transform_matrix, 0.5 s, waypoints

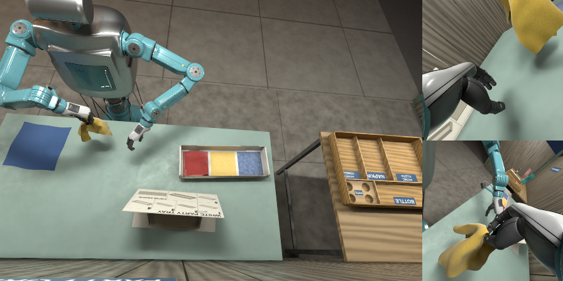R 404 47 1077, 0 0 -100, -2 100 0, 0, tips 15 34 124, 21 49 124, 3 46 125. L 433 240 912, 17 -12 -98, -80 56 -21, 45, tips 15 -16 124, 21 -77 126, 4 -77 126. Base. Camera 936 499 2076, -42 11 -90, -1 99 13
right matrix: -1.000 -0.019 0.000 0.404 -0.019 1.000 0.004 0.047 0.000 0.004 -1.000 1.077; gripper: 0.000; thumb: 0.015 0.034 0.124; index: 0.021 0.049 0.124; middle: 0.003 0.046 0.125
left matrix: -0.569 -0.805 0.169 0.433 -0.822 0.557 -0.120 0.240 0.002 -0.207 -0.978 0.912; gripper: 0.045; thumb: 0.015 -0.016 0.124; index: 0.021 -0.077 0.126; middle: 0.004 -0.077 0.126
base: 0.000 0.000 0.000

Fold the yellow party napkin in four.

right matrix: -1.000 -0.020 -0.001 0.404 -0.020 1.000 0.004 0.047 0.001 0.004 -1.000 1.080; thumb: 0.016 0.047 0.120; index: 0.021 0.044 0.121; middle: 0.004 0.041 0.122
left thumb: 0.015 -0.016 0.125
